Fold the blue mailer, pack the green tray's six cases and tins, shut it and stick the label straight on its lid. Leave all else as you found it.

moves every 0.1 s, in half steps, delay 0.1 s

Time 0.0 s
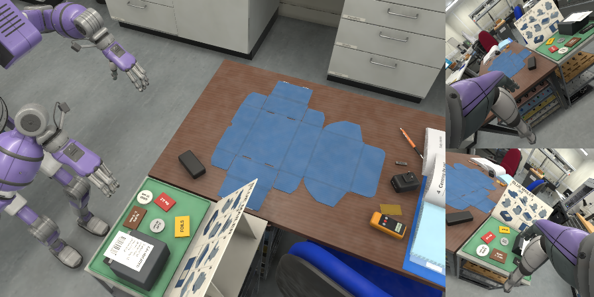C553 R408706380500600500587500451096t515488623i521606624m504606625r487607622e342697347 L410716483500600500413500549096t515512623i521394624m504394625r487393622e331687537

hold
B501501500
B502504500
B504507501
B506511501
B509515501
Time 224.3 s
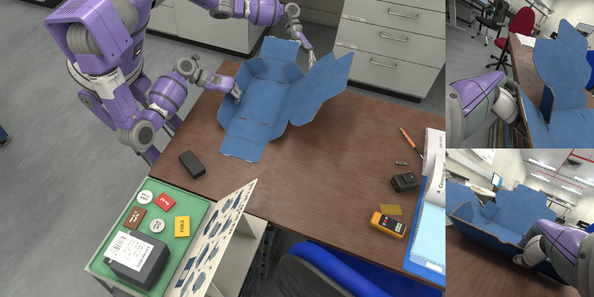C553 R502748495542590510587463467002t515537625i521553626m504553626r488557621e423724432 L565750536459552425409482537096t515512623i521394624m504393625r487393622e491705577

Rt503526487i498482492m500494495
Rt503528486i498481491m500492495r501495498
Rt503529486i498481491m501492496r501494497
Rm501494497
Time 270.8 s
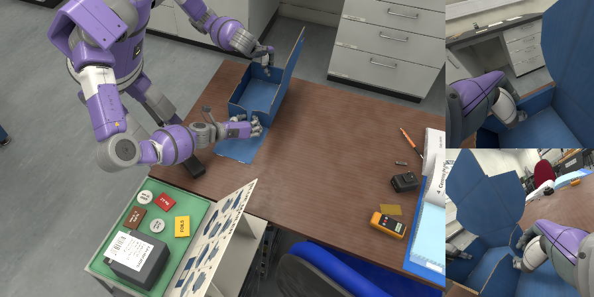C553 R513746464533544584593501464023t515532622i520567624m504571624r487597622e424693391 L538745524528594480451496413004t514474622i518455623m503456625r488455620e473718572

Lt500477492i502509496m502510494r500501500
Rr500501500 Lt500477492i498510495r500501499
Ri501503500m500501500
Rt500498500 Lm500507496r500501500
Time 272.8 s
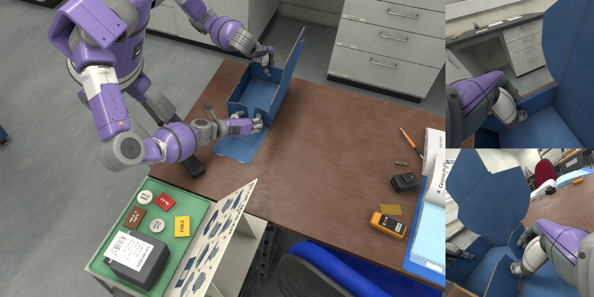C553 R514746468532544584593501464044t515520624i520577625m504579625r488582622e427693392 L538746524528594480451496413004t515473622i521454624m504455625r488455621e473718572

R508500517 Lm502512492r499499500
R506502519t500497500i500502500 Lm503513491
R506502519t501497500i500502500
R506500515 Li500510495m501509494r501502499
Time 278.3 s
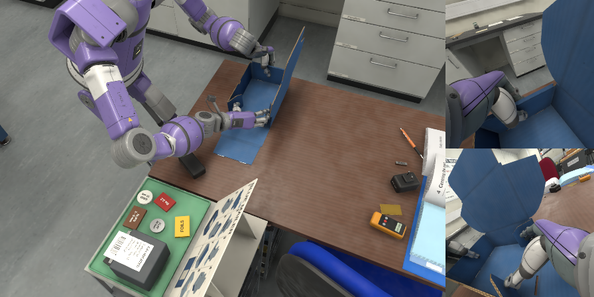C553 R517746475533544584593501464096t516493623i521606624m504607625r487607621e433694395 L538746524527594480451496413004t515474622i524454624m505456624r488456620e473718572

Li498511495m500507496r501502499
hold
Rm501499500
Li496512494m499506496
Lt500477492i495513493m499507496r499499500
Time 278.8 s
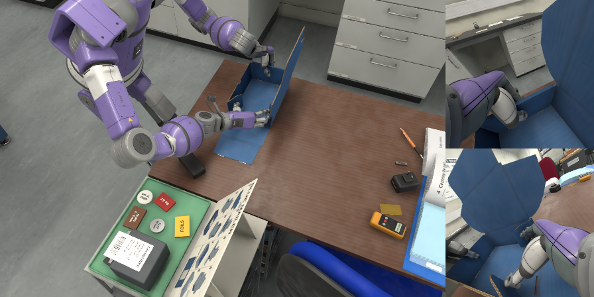C553 R517746475532544584593501464096t516493623i521606624m504606625r487607621e433694395 L538746524527594480452496413004t515474622i524455624m506455625r489456620e473718572

Lm500508495
Lt500477492m502512492
Ri500501499m499500500 Li498512495m502511493r500502499
hold
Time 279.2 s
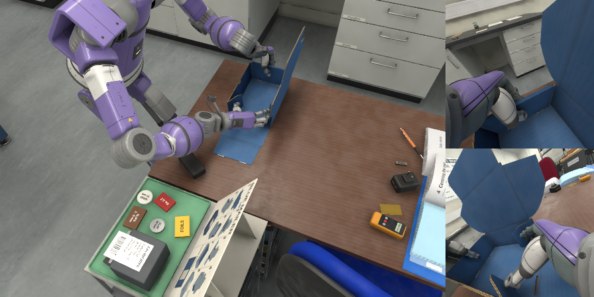C553 R517746475532544584593501464096t516493623i521605624m504606625r487607621e433694395 L538746524527594480451496413004t515474622i521454624m504455624r488455620e473718572

Lm501509495
Rt499499500i500501500 Li500512494m501510494r500499501
Ri500498501
Ri500497501
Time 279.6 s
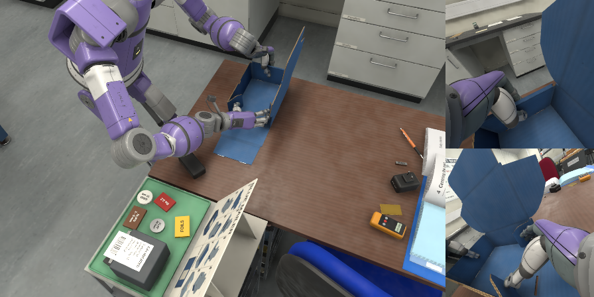C553 R517746475532544584593501464096t516493623i521605624m504606625r487607621e433694395 L538746524527594480451496413004t515474622i520454624m504455625r488455620e473718572

Lt499477492i498511495r501502499
Ri500501500
Ri500503500m501501500
Li496513493m502511493r500499500
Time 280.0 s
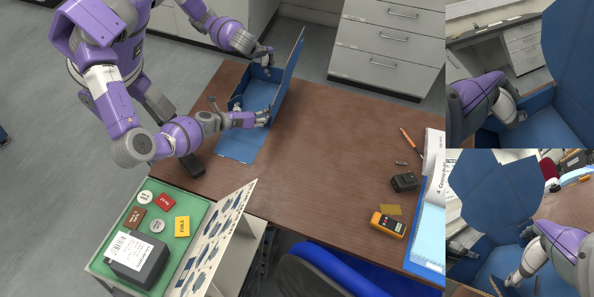C553 R517746475533544584593501463096t516493624i521604625m504606625r487607621e433694395 L538746524527594480451496413004t515474622i523454624m504455624r488456620e473718572

Ri500502499
hold
Rm500501500 Li497511495m502510494r500501499
R500500496t499507502i500499500m500498500r500496500
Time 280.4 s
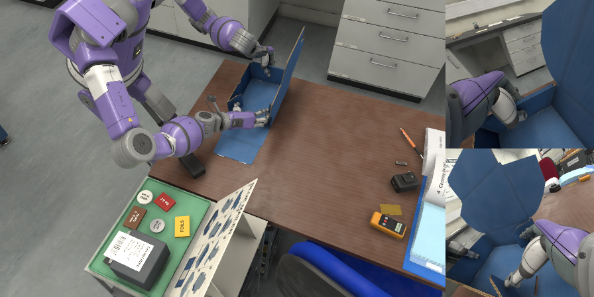C553 R517746475533544584593501463096t516493624i521602625m504606625r487607621e433694395 L538746524527594480451496413004t515474622i522454624m504456624r488455620e473718572

R491500475t499512501i500494500m500492500r500491500
R480502449t500514501i500491500m500489500r500487500
R472500434498500500500m500489500r500487500
R472496432496500502500t500501499i500492499m500488500r500488500 Li500512494m502512492r500498501
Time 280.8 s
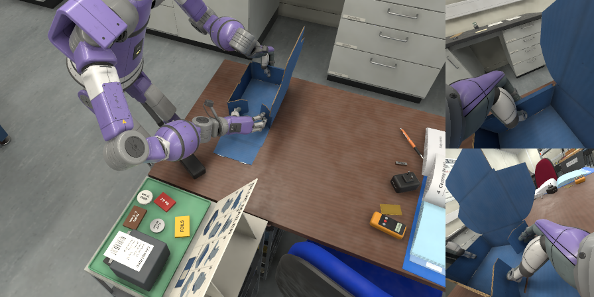C553 R514746468533544584593500463074t515506625i521593626m504597625r487596621e429693392 L538746524527594480451496413004t514474622i519454624m504455625r488455620e473718572

R473494436491502505500t500499500i500501500m499500500r500496500
R475492439487504505500t500513499i500494500m500497500r500497500 Li500510495m502510493r500501500
R475494437485504506500t500502500i500498500m500498500r500498500 Lm501509494r500501499
R475496439485502506500m500495500
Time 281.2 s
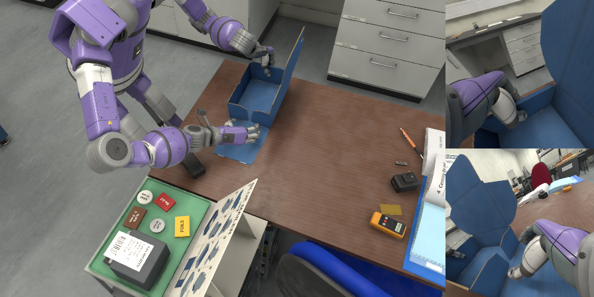C553 R508745453533552579592500461060t515514625i521587626m504590626r487588621e419684384 L538746524527594480451496413004t514474622i520454624m504455624r488455620e473718572

R475496441487502507500t500496500m500499500
R473498440487500505500t500497500i500498500m500497500
R471498436487500505500 Lm500508495
R471498436489500505500
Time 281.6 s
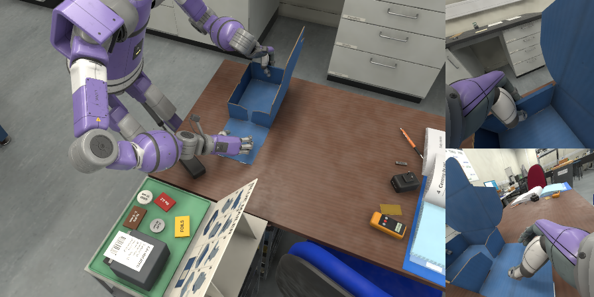C553 R502745440531560573592500461062t515509625i521586626m504586626r487586621e413676380 L538746524527594480451496413004t514473622i520454624m505455624r488455619e473718572

R472498434489500505500 Lm500507496
R471502436489500505500 Lm498505498
R475514443
R480524449496500502500
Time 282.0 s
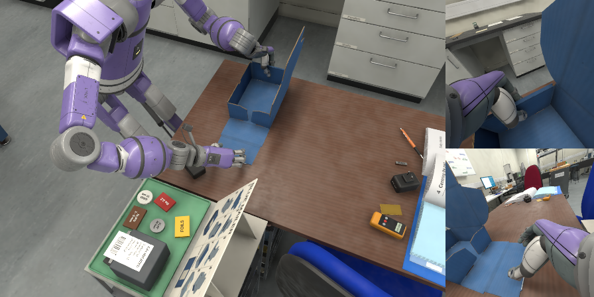C553 R497745428530566569592500460062t515509625i521585626m504586626r487586621e406672379 L538746523527594480451496413005t514473622i520454624m505454625r488455619e473718572

R486522466 Li499513494m501512492r500497501
hold
Lt499478493i499511495m502511493r500501500
R500500500 Lm501509495r500501500
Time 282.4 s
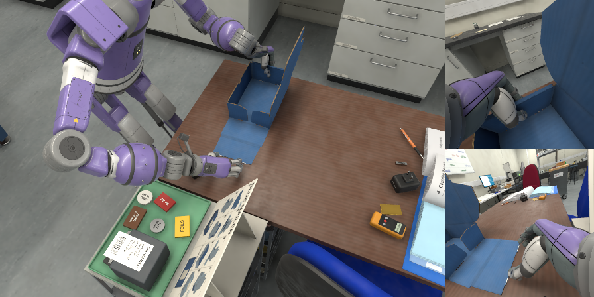C553 R495748423529567568592500460062t515509625i521585626m504586626r487586621e399676380 L538746524527594480451496413004t514473622i522454624m505455624r488452620e473718572

hold
Lm501510494r500501500
hold
L502502502496500504500
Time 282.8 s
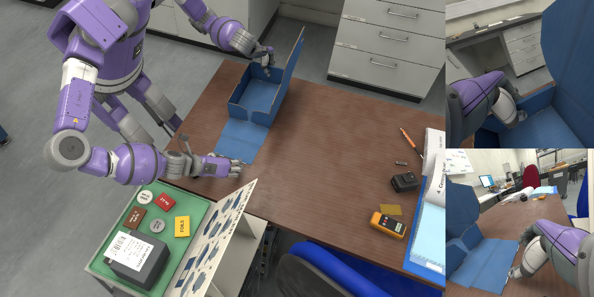C553 R494748423529567568592500460062t515509625i521585626m504586626r487586621e399676380 L538746524527594480451496413004t514473622i522454624m504455625r488454620e473718572

L504502504489500505500m501509495r500501500
L505504509485500504500
L505504509485502504500t500477492i497512494m501511493r500499501
L505504509487502507500m503513492
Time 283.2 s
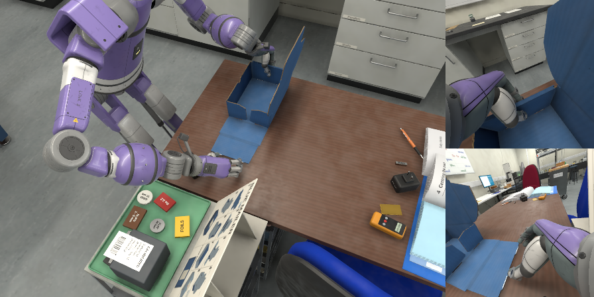C553 R494748423530567568592500460062t515509625i521585626m504586626r487586621e399676380 L539746524524593472451487414004t514474622i522455624m503455625r488455620e471717574

L503504508487500507500i498510495m502511492r500502499
Lm502510494
Lt501479494r500499500
Lt501476492m501510494r500499500
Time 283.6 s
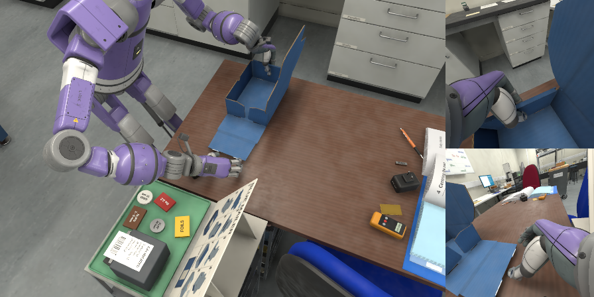C553 R494748423529567568592500460062t515509625i521585626m504586626r487586621e399676380 L539746525521592467452480415005t513475622i518456623m504456624r487455621e470717576

Lm502511493
Li502507497m502510494r501502499
L502502502494500503500m501509494e501496508
L504504504489500505500
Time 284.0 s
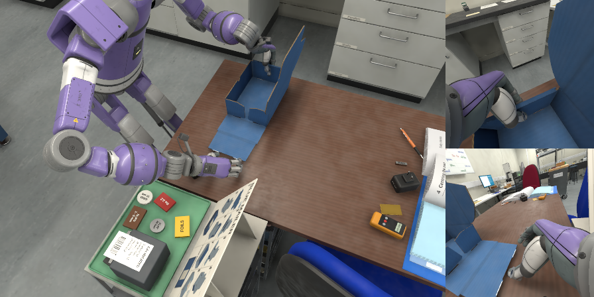C553 R494748423529567568592500460062t515509625i521585626m504586626r487586621e399676380 L539746525521592467452480415005t513475622i520455623m504455624r488454620e470717576

L505504507487500505500i499509496m501511494r499499501
L503504506485500506500t501483496i498507497m500508496r499498501
L503506508485500506500t501482495i498508496
L503506506487500505500t501479493m500507496r501503499
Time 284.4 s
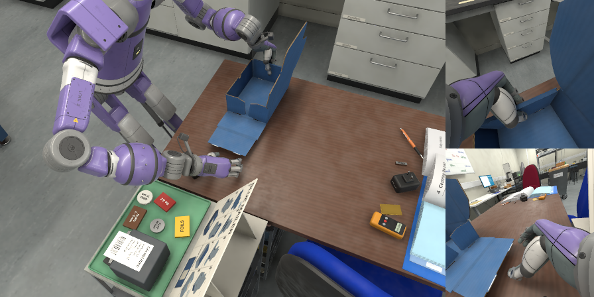C553 R494748423530567568592500460062t515509625i521585626m504586626r487586621e399676380 L540747526517589458453470417005t514476623i520456623m506456624r488453621e469716578

L502504504492500503500t501475492i499508496m498505497
Lm499506496
Lt502475492i499509496m502512493r499500500
Lm503513492
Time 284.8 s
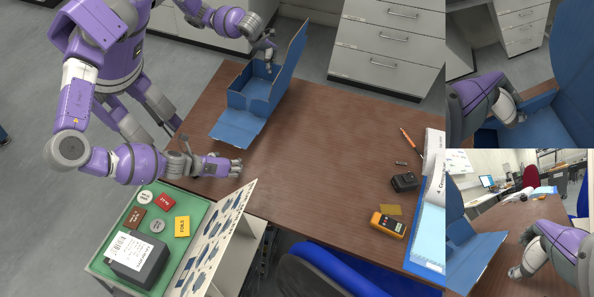C553 R495748423529567568592500460062t515509625i521585626m504586626r487586621e399676380 L540747527516587454454465419005t513475623i519456623m503455624r488455621e468716579

R500500502
R492500513500502500500 Lm501510494r501501500
R487502527500504500500 Li496507497m501508495r501502499
R488504537500506500500
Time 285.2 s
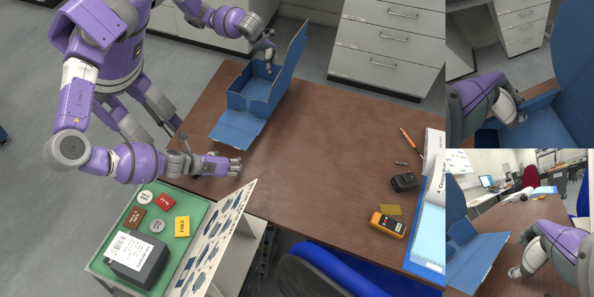C553 R493748424530567568591500459062t515509625i521585626m504586626r487586621e400675380 L540747527516587454454465418005t514476623i523457623m504456624r488455621e467716579

R495506540500506500500 Li497508496m501509495r500500499
R503506539
R510504535500502502500
R509502523 Lm501510494
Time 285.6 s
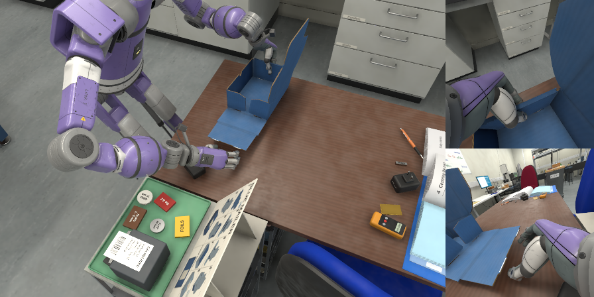C553 R493749433533567567590500456062t515509625i521585626m504585626r487586621e406674379 L540747527516587454454465418005t513476623i519457623m504456624r488455620e468716579

Li501506497m501509495r501502499
hold
Li500508496r500499501
R500500500
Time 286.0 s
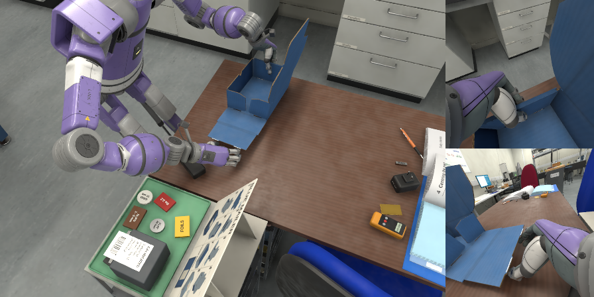C553 R494749434532567567590501456062t515509625i521585626m504585626r487586621e407674379 L540747527516587454454465419005t514475623i522456623m505456625r488455620e467716579

L500502496506500501500
L501500494510500499500i497507497m500507496r500502499
hold
hold
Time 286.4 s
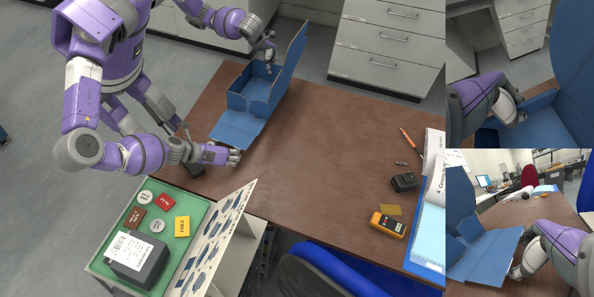C553 R494749434532567567590501456062t515509625i521585626m504585626r487586621e407674379 L540747527516589458454469417005t514475623i523456623m505455625r488454621e469716578

Lt503475492i496510495m500509494r500499500
hold
hold
R502500504 Lt502475492i498508496m500507496r500502499
R505498509
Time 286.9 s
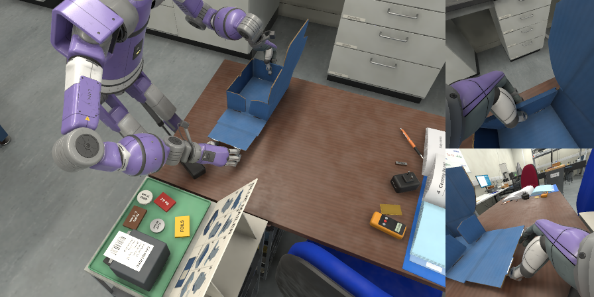C553 R494749434532567567590501456062t515509625i521585626m504585626r487586621e407674379 L540747527516589458454469417005t514475623i520456623m505455624r488454621e469716578

R507498511
R507500511 Li502509496m502512493r500499501
L498502498
hold
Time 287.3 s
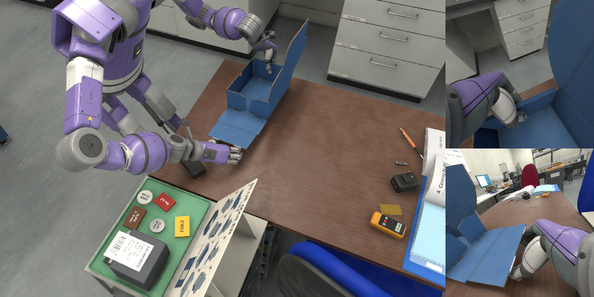C553 R495749436532567567590501456062t515509625i521585626m504585626r487586621e409674379 L540747527516589458453469417005t513475623i518455623m504455625r487454621e469716578

Lt502476492i502508497m501509495r501503498
hold
Lt501481495i501507497m500506496r501502499
Lt500494499i499502499m501502499r500500501
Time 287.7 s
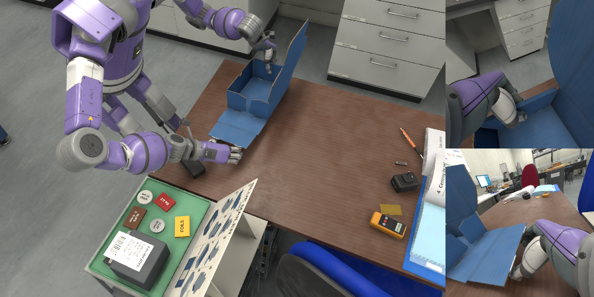C553 R495749436532567567590501456062t515509625i521585626m504585626r487586621e410674379 L540747527516589458454469417005t513475623i521456624m503455625r488454620e469716578

Lt500501500i498499500m501500500r499498501
Ri501500499 Li498498500m501499500r499497501
Lt500501500i499497501m500498500r500496500
Lt500501499i498495501m500497500r500496500
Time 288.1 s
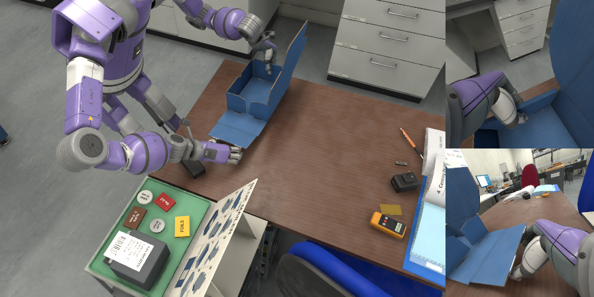C553 R495749436532567567590501456062t515509625i521585625m504585626r487586621e410674379 L540747526516589458454469417008t513478623i519456623m504454625r487452622e469716578

Lt500503500i498488501m501491500r500493500
Lt501508501i499478500m501481501r500486500
Lt502512502i499469500m500477502r500475501
Ri500500501 Lt502514501i501473501m500479501r500475500
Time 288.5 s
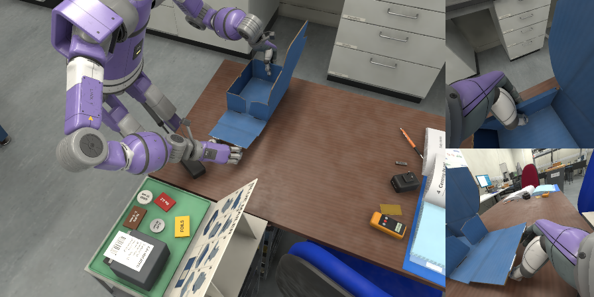C553 R495749436532567567590501456062t515509625i522585625m504585626r487586621e410674379 L540747526516589458454469417034t514485624i517437624m505436626r488437622e469716578

Lt501509500m500489499
Lt500503500i503493501m500492499r500492499
Ri499500500 Lt500498500m500494499r500497500
Lt500496500i502499500
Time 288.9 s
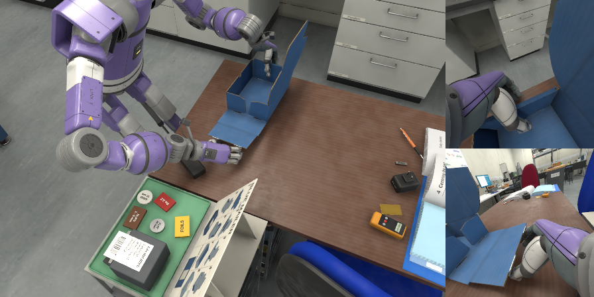C553 R495749436532567567590501456062t515509625i521585626m504585626r487586621e410674379 L540747526516589458454469417057t515493624i520420625m504422625r487420621e469716578

Lt500495500
Lt500495500i501500500
hold
hold
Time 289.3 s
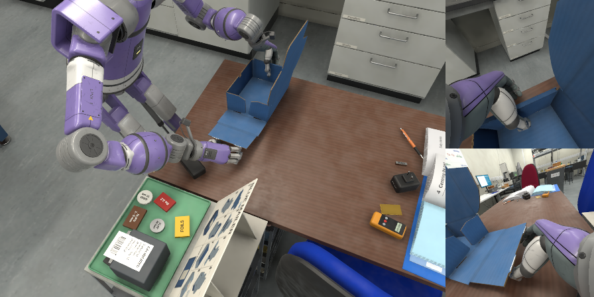C553 R495749436532567567590501456062t515509625i520586625m504585626r487586621e410674379 L540747526516589458453469417053t515487624i521420625m504420625r487419622e469716578

hold
L496474514
L493450525502502500500
L491444521506512499500e515478530
L493456507510522499500
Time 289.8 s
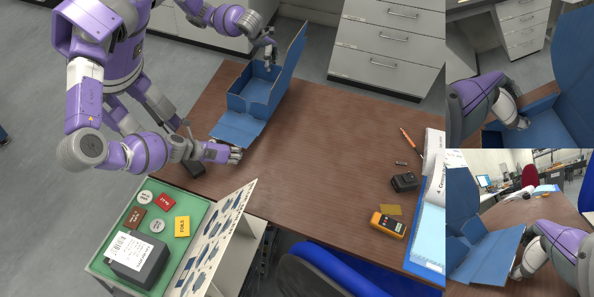C553 R495749436532567567590501456062t515509625i520586625m504585626r487586621e410674379 L539742529516589458453470417052t515487624i521420625m504420625r487419622e469715579

Ri501500500 L496466498514530498500
L496472496516534498500
L497476494516536498500
L497480494516536498500
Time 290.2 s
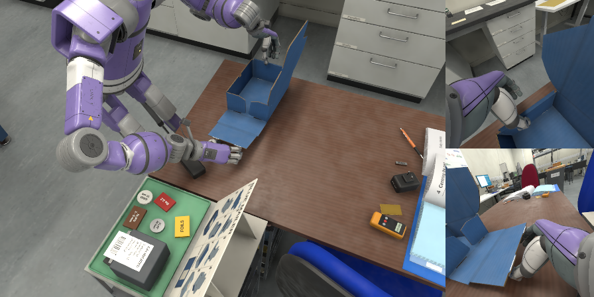C553 R495749436532567567590501456062t515509625i521585625m504585626r487586621e410674379 L538734529510593464437478425052t515487624i521420625m504420625r487419622e474710584

L497486492516534498500
L495488491516534498500
L495492487514536498500
L494496483512536497500e514474518
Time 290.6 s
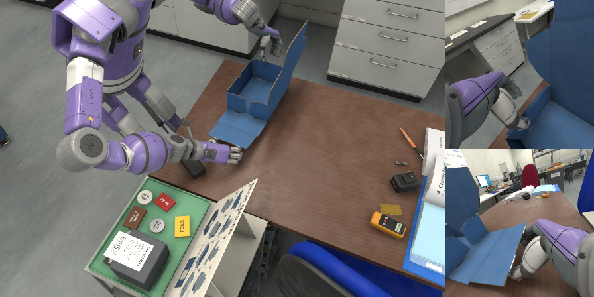C553 R495749436532567567590501456062t515509625i521585625m504585626r487586621e410674379 L537731528503597475418488444052t515487624i521420625m504420625r487419622e479704589

L493496477511536495500
L491496475511536495500
R500500500i499500500 L489498471511536495500
L487498470511534495500
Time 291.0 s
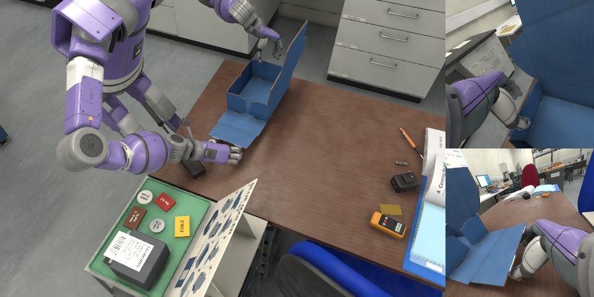C553 R495749436532567567590501456062t515509625i521586625m504585626r487586621e410674379 L535730524501598482407494463052t515487624i521420625m504420625r487419622e481701591

L490498481506522497500
hold
Ri501500500 L500500500
hold
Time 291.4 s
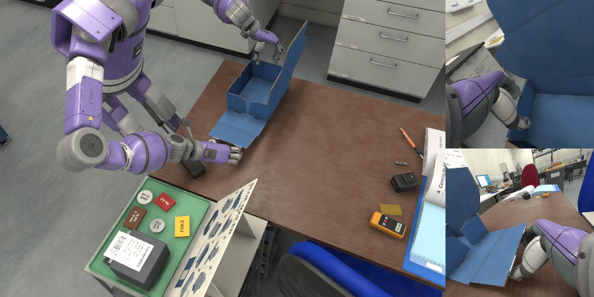C553 R495749436532567567590501456062t515509625i521586625m504585626r487586621e410674379 L533730521501599487402498479052t515487624i521420625m504420625r487419622e483700590

L500500498500502500500t500503500i500497500m500497500r500497500
L494500485504514498500t500508500i500491500m500492500r500492500
L487500472510528497500t500514500i500486500m500486500r500486500
L488500466510534497500t500516500i500486500m500485500r500486500
L490502467510536497500t500511500i500490500r500490500
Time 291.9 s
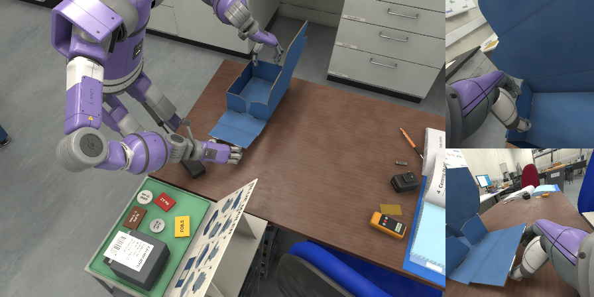C553 R495749436532567567590501456062t515509625i521585625m504585626r487586621e410674379 L532730517501600492400500492073t515497624i521409626m504409625r487409622e485700589

L490504469506538497500r500495500
L488508466504538498500
L490514469502538500500
L491520471502538500500
